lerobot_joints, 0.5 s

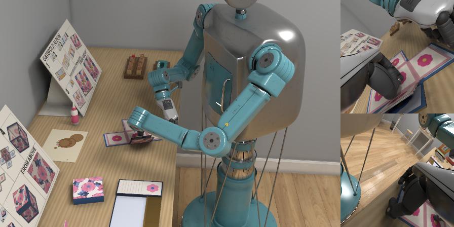R joints 10 24 -33 124 51 -83 -34, 283 -57 5, -10 4 -99, 12 99 3, 26, tips 16 17 108, 17 73 108, 6 44 75. L joints 49 12 -58 80 79 -63 -51, 424 -68 15, -8 -20 -98, 9 97 -21, 0, tips 21 -44 80, 17 -48 125, 6 -44 75. Torso joints 299. Base. Camera 857 1322 1040, -32 -78 -54, -93 36 3
{"right_j1.pos": 10.2, "right_j2.pos": 24.1, "right_j3.pos": -33.4, "right_j4.pos": 124.4, "right_j5.pos": 51.1, "right_j6.pos": -83.1, "right_j7.pos": -33.9, "right_grip.pos": 27, "right_thumb_x.pos": 15.9, "right_thumb_y.pos": 17.2, "right_thumb_z.pos": 108.2, "right_index_x.pos": 16.5, "right_index_y.pos": 72.8, "right_index_z.pos": 107.7, "right_middle_x.pos": 6.0, "right_middle_y.pos": 43.5, "right_middle_z.pos": 74.6, "left_j1.pos": 49.0, "left_j2.pos": 12.1, "left_j3.pos": -58.5, "left_j4.pos": 79.8, "left_j5.pos": 79.1, "left_j6.pos": -62.6, "left_j7.pos": -50.7, "left_grip.pos": 0, "left_thumb_x.pos": 20.9, "left_thumb_y.pos": -44.2, "left_thumb_z.pos": 80.1, "left_index_x.pos": 17.2, "left_index_y.pos": -47.8, "left_index_z.pos": 124.5, "left_middle_x.pos": 6.4, "left_middle_y.pos": -44.0, "left_middle_z.pos": 74.6, "t1.pos": 299.2, "forward.pos": 0.0, "left.pos": 0.0, "turn_left.pos": 0.0}

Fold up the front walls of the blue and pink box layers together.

{"right_j1.pos": 10.2, "right_j2.pos": 24.1, "right_j3.pos": -33.3, "right_j4.pos": 124.3, "right_j5.pos": 51.2, "right_j6.pos": -83.0, "right_j7.pos": -34.0, "right_grip.pos": 22, "right_thumb_x.pos": 16.6, "right_thumb_y.pos": 21.4, "right_thumb_z.pos": 106.6, "right_index_x.pos": 16.8, "right_index_y.pos": 73.0, "right_index_z.pos": 108.2, "right_middle_x.pos": 6.0, "right_middle_y.pos": 43.5, "right_middle_z.pos": 74.5, "left_j1.pos": 48.7, "left_j2.pos": 11.5, "left_j3.pos": -58.5, "left_j4.pos": 78.3, "left_j5.pos": 79.3, "left_j6.pos": -62.2, "left_j7.pos": -51.9, "left_grip.pos": 0, "left_thumb_x.pos": 20.9, "left_thumb_y.pos": -44.2, "left_thumb_z.pos": 79.9, "left_index_x.pos": 16.8, "left_index_y.pos": -48.4, "left_index_z.pos": 124.9, "left_middle_x.pos": 6.4, "left_middle_y.pos": -44.0, "left_middle_z.pos": 74.5, "t1.pos": 299.1, "forward.pos": 0.1, "left.pos": 0.0, "turn_left.pos": 0.0}
